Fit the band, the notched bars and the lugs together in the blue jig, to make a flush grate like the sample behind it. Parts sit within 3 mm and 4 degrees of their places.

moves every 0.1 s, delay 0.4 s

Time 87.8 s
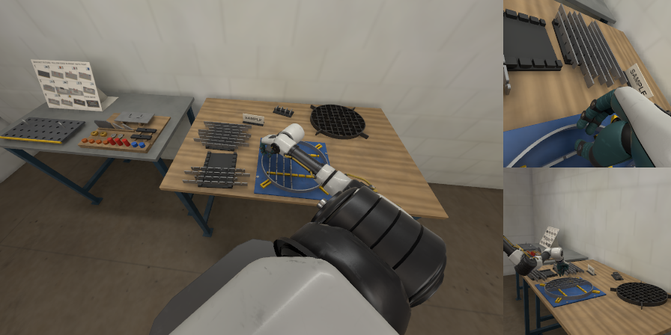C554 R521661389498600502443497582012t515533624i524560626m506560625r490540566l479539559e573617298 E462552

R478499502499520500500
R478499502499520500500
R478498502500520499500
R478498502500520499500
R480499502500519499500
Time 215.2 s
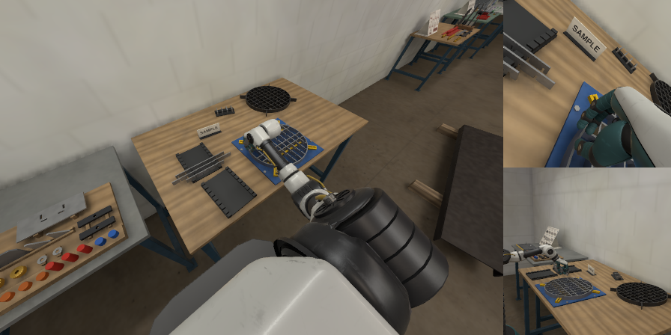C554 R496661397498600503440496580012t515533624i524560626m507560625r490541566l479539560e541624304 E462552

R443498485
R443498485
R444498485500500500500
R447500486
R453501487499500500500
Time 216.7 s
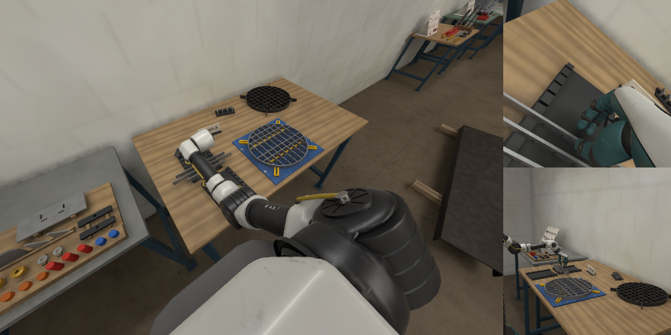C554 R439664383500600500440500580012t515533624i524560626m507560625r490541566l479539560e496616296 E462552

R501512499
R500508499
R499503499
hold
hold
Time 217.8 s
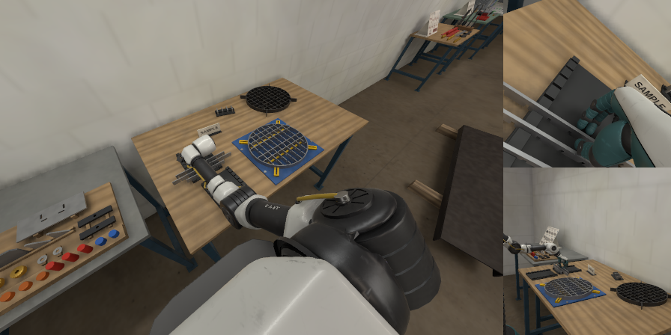C554 R439671383500600500440500580011t515534624i524560626m507560625r490541566l479539560e496617297 E462552

Rt500502499i499497499m499500500
Rt501508497i499495498m499498498r500500499l500500499
Rt501513495i498493498m499495497r500500497l500500497
Rt501515495i498492497m500494497l501500497
Ri498492497r500500497
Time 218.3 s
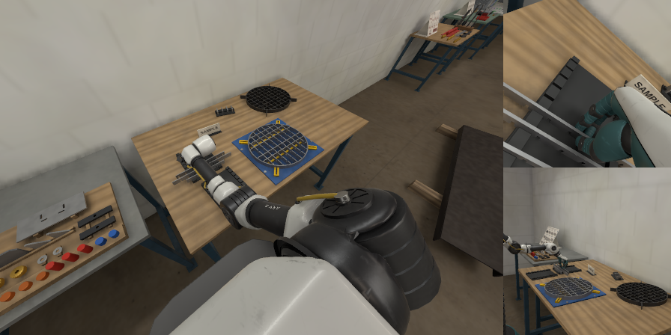C554 R439671383499600500440500580001t515538625i524554626m507554626r490541566l479539560e496616297 E462552

Ri498491497m500494497r500500497l501501498
Rm499494497l501500498
Rr500500497l500500498
Rl500500498
Rr500501497l500500498
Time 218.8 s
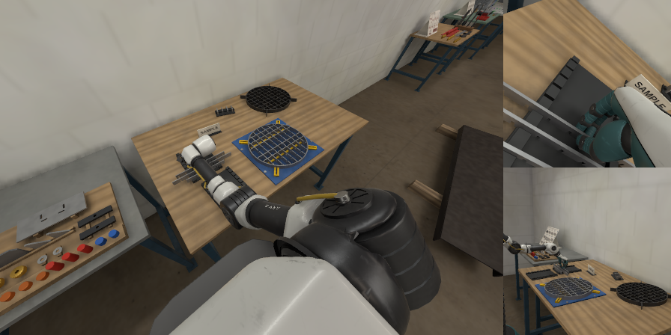C554 R439671383499600500440500580000t515540624i524554626m507554625r490540562l479539557e496616297 E462552

hold
Rl500501498
Rr499501498
R501499499
hold
Rr500501499l500501499
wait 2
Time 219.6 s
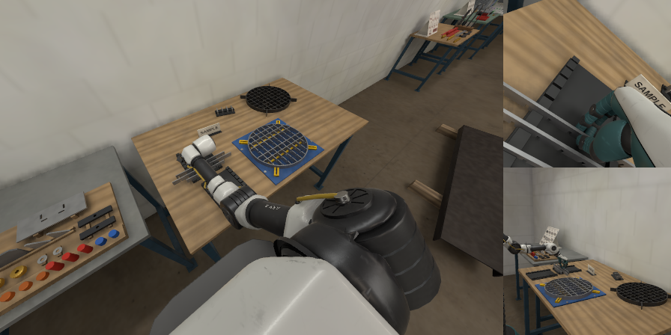C554 R439671383499600500440500580000t515540624i523554626m506554625r490542556l478541551e496617297 E462552

R500493499
R500486499
R500477499
R502471498
R509470500
R520475502
R535484505
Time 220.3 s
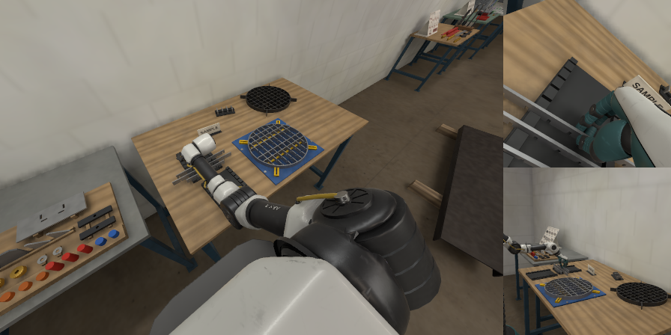C554 R439667383500600500440500580000t515540624i523554626m506554625r490543556l478542551e497617296 E462552

R548492507501499500500
R555496508
R558497509
R558497509
R558498508500500501500
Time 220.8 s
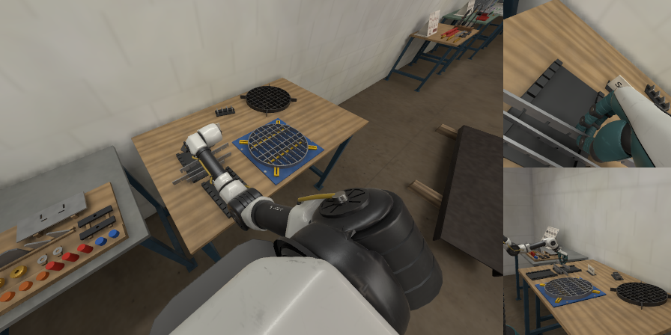C554 R452658385499600500440499580000t514540624i523553626m506554625r490543556l478542551e505621297 E462552

R558498508501500501500
R558498509
R558498509
R559498509500499500500
R559497508501499501500
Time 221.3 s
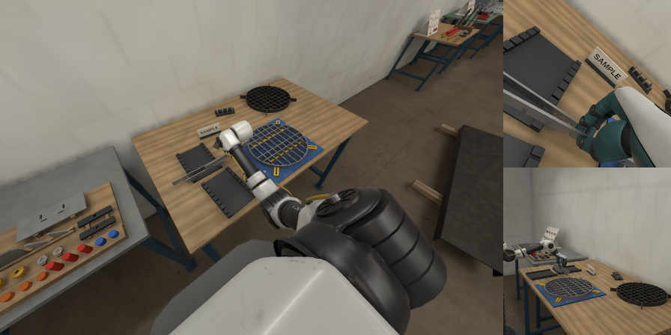C554 R484658390498600502439498580000t514540624i523553626m506554625r490543556l478542551e531626300 E462552

R559497508
R559497508
R559498509
R558498509501500500500
R558498509501500501500
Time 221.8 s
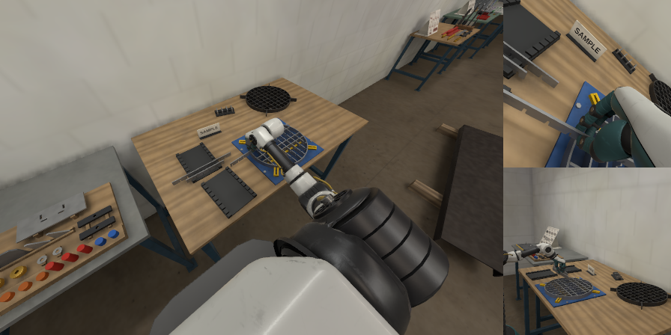C554 R510658395498600503439496579000t514540624i523553626m506554625r490543556l478542551e561620303 E462552

R558497508
R556497508501500500500
R546497507501500500500
R534498505
R520502502
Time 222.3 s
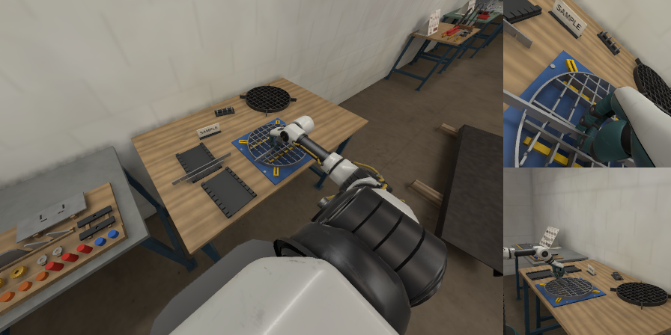C554 R539658400496600503439495579000t514540624i523553626m506554625r490543556l478542551e585601305 E462552

R508507500
R501509499
R499509499
R499506498
hold
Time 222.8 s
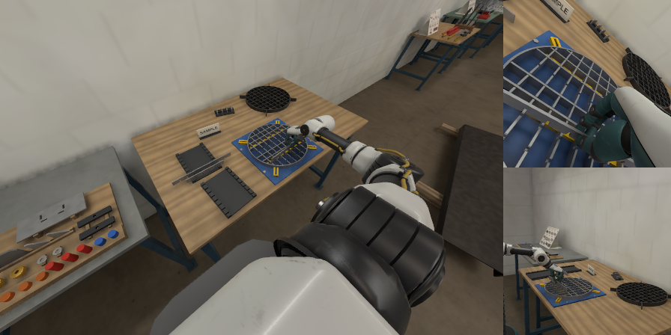C554 R554659402496600504439494579000t514540624i523553626m506554625r490543556l478542551e591593306 E462552

hold
hold
R499497499
hold
hold
